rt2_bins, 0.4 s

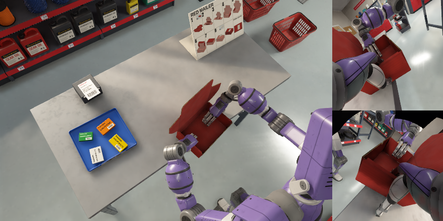R 516 -112 15, 0 4 -100, -15 99 4, 96, tips 15 -12 123, 21 104 125, 4 104 126, -12 107 122. L 456 114 29, 2 -13 -99, -17 98 -13, 25, tips 16 -40 121, 21 -80 127, 4 -80 124, -12 -84 122. Base. Camera 266 485 1235, 32 -29 -90, -58 -81 6

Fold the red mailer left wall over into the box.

0 128 128 128 128 128 128 0 128 128 128 128 128 128 128 129 127 128 128 128 128 130 128 128 128 128 240 128 123 127 128 135 126 128 135 127 128 133 127 128 128 128
